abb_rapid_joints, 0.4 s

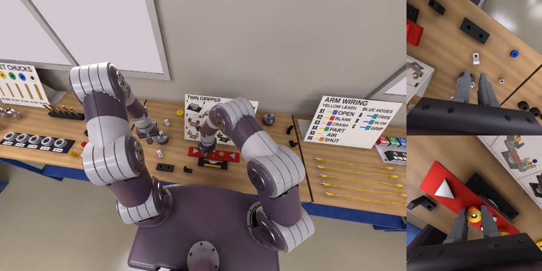R joints -35 41 33 83 0 23 163, 393 45 89, 0 0 -100, 79 -62 0, 29. L joints 24 21 30 106 0 23 -4, 371 329 182, 0 0 -100, -36 93 0, 19. Torso joints 846. Base. Head 8 57. Camera 11 11 859, 54 8 -84, 14 -99 0
T_ROB_R: MoveAbsJ [-35.1,41.4,32.9,82.8,-0.1,22.9,163.2], vmax, fine, tool0;
T_ROB_R: g_MoveTo 28.9;
T_ROB_L: MoveAbsJ [24.4,20.5,30.4,106.0,0.3,23.1,-3.5], vmax, fine, tool0;
T_ROB_L: g_MoveTo 19.5;
Set_torso [846.5];
Set_base [0.0,0.0,0.0];
Set_head [8.3,57.2];

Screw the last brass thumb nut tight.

T_ROB_R: MoveAbsJ [-35.2,41.5,32.8,82.6,-0.1,23.0,163.3], vmax, fine, tool0;
T_ROB_R: g_MoveTo 39.9;
T_ROB_L: MoveAbsJ [24.4,20.5,30.4,106.0,0.3,23.0,-3.5], vmax, fine, tool0;
Set_base [0.1,-0.1,0.0];
